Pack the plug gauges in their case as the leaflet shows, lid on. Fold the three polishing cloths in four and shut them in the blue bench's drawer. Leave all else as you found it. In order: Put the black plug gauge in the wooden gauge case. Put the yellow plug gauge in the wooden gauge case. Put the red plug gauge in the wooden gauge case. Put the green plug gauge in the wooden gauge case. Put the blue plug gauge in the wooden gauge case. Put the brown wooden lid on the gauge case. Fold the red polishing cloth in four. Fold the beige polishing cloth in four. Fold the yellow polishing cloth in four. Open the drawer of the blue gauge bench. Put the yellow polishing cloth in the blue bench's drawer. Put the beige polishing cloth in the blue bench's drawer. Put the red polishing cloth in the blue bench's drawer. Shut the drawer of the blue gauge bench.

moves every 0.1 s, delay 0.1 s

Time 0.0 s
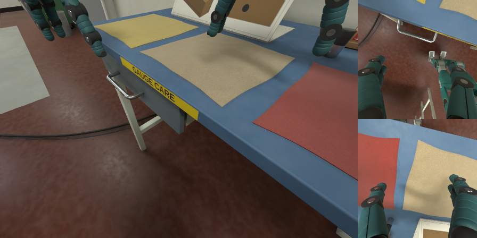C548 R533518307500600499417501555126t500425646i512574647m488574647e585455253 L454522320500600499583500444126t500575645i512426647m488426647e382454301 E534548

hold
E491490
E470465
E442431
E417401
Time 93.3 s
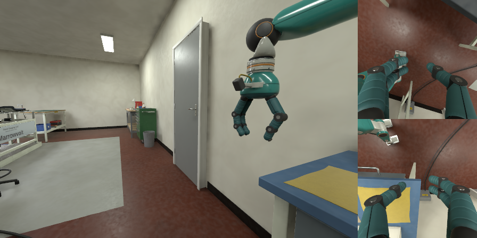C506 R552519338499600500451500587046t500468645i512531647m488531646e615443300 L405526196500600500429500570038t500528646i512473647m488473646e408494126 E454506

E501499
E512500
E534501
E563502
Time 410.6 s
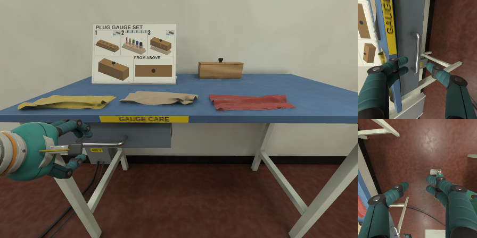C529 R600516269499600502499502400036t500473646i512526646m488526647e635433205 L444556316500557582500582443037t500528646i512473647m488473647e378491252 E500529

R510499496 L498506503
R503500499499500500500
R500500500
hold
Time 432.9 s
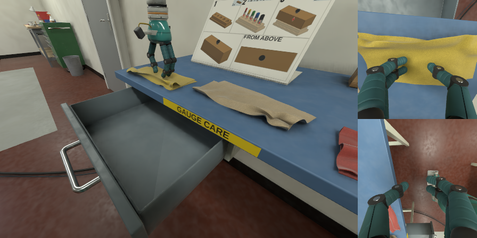C535 R602512184500600500428500430036t500473646i512526646m488526647e578429117 L489536376501600499430501571041t500530646i512471647m488471647e427459336 E546536

hold
L500501500
L500502500
L500503500
L500503500
L500504500
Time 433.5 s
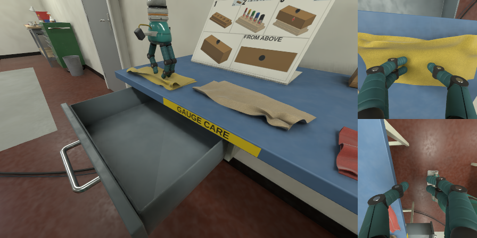C535 R602512184500600500428500430036t500473646i512526646m488526647e578429117 L489537376501600499430501571041t500530646i512471647m488471647e427460336 E546536

L500504500
L500504500
hold
hold
hold
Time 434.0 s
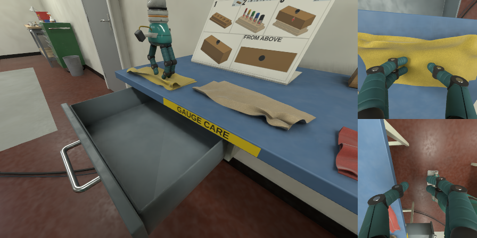C535 R602513184500600500428500430036t500473646i512526646m488526647e578429117 L489538376501600499430501571040t500530646i512472646m488472646e428460336 E546536

Lt500495500i500504500m500504501
hold
Lt500495500
Lt500495500i500504501m500504501
Lt500495500i500504501m500504501
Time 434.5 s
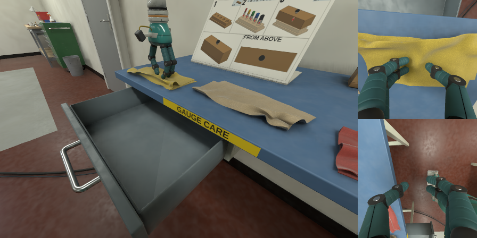C535 R602512184500600500428500430036t500473646i512526646m488526647e578429117 L489537376501600499430502571031t500524646i512476646m488476646e428460336 E546536

Lt500495500i500504500m500504500
L498503501500500501500t500495500i500505500m500505500
Lt500495500i500505500m500505500
Lt500495500i500505500
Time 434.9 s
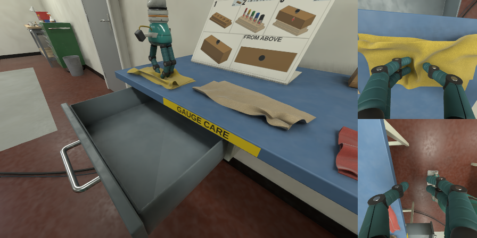C535 R602512184500600500428500430036t500473646i512526646m488526647e578429117 L489537376501600499430502571020t500518646i512481646m488481646e428460336 E546536

L499503500t500495500i500505500m500504501
Lt500495500i500505500m500504501
Lt500495499i500504500m500504500
Lt500494500i500505500m500504500
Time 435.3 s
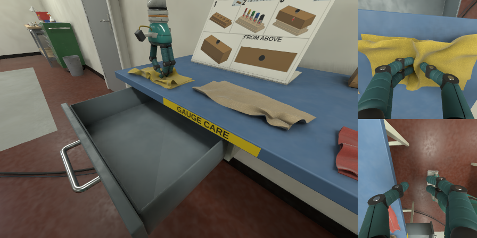C535 R602512184500600500428500430036t500473646i512526646m488526647e578429117 L489537376501600499430501571009t500513646i512486646m488486646e428460336 E546536

Lt500495500i500505500m500504500
Lt500495500
L499504500t500495500i500504500m500504501
Lt500494499i500505500m500504500
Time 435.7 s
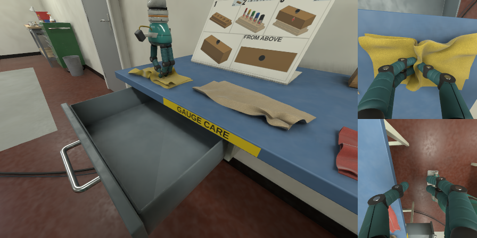C535 R602512184500600500428500430036t500473646i512526646m488526647e578429117 L489537376501600500430501571001t500508646i512490647m488489647e428460336 E546536

Lt500499499i500505500m500505500
L499504500i500506500m500501500
Lt500494498i500504499m500503499
L498503500t500485494i500509496m500508497
Lt500478489i500514493m500514494
Lt500476486i500517491m500516492
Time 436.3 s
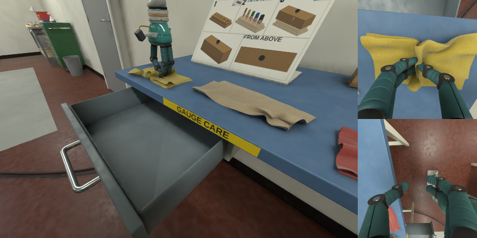C535 R602512184500600500428500430036t500473646i512526646m488526647e578429117 L489537376501600499430501571000t500507646i512492647m488491647e428460336 E546536

L499504500t500477487m500516492
hold
Lm500515493
hold
hold
L500504500
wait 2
L499504500
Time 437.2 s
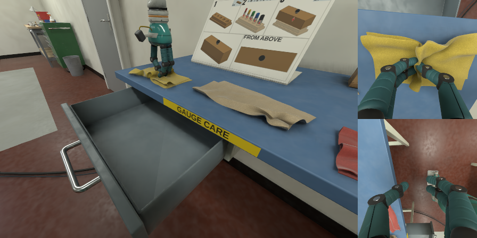C535 R602512184500600500428500430036t500473646i512526646m488526647e578429117 L489538376501600499430501571000t500506645i512493646m488492646e428460336 E546536

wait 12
L500498500
L500496500
L500490500
L500485500
L500481500
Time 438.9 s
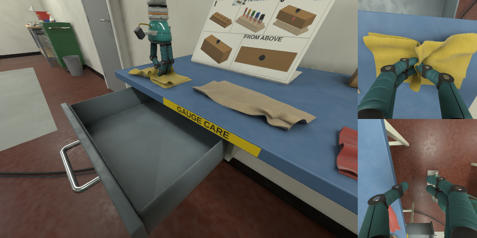C535 R602512184500600500428500430036t500473646i512526646m488526647e578429117 L489534376501600499430501571000t500506645i512494646m488492646e427459336 E546536

L500480500
L500480500
L500480500
L500480500
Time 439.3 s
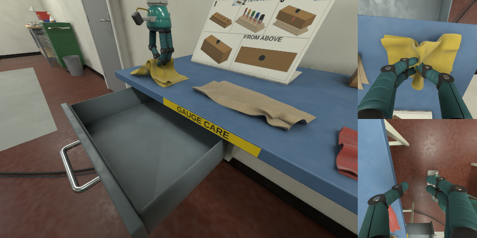C535 R602512184500600500428500430036t500473646i512526646m488526647e578429117 L489526375501600499430501572000t500506645i512494646m488492646e426456335 E546536

L500479500
L500480500
L500480501
L500480501
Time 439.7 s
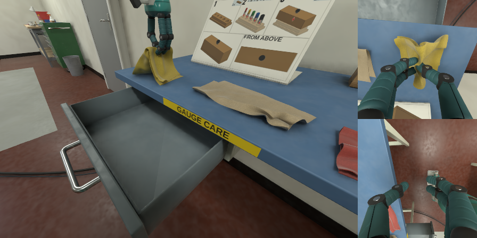C535 R602512184500600500428500430036t500473646i512526646m488526647e578429117 L489517375501600499430501572000t500506645i512494646m488492646e426453335 E546536

L500480500
L500481500
L500483500
L501487500
